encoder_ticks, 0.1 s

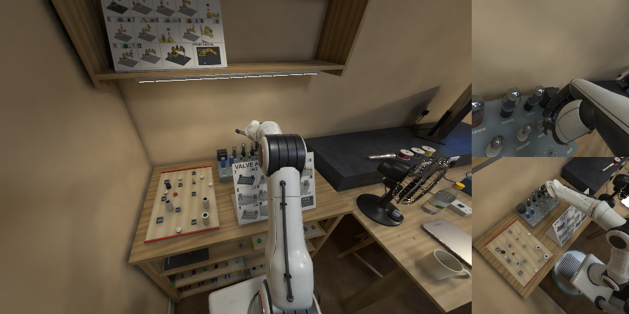R joints 13 35 80 -48 40 54, 793 -235 931, 10 0 -100, 63 -77 6, 9, tips 20 50 176, 34 81 179, 9 80 178, -15 61 79, -32 59 72. Torso joints 465. Base. Camera 25 132 1545, 77 -21 -61, -27 -96 0
2201,2450,2957,1500,2506,2662,9,20,50,176,34,81,179,9,80,178,-15,61,79,-32,59,72,465,0,0,2048

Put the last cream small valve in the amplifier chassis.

2202,2451,2954,1506,2508,2654,0,24,82,164,30,64,172,8,66,171,-15,62,79,-31,59,72,464,0,0,2048
